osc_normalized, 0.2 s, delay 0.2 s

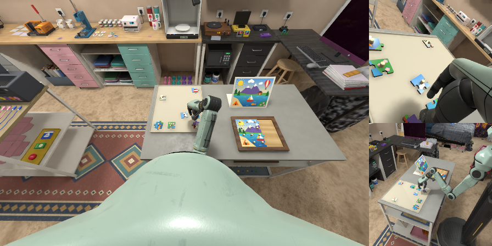R 591 -67 77, 0 0 -100, 87 50 0, 14, tips 19 33 149, 21 79 150, 8 52 90, -14 48 79. Base. Head 0 57. Camera 99 -18 754, 54 1 -84, 0 -100 -1

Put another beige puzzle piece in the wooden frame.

[0.121, 0.126, -0.029, -0.008, 0.012, 0.179, 0.76, 0.000, 0.000, 0.000, 0.000, 0.000, 0.000, 0.000, 0.000, 0.000, 0.000, 0.000, 0.000, 0.000, 0.000, 0.000, 0.000, 0.000]
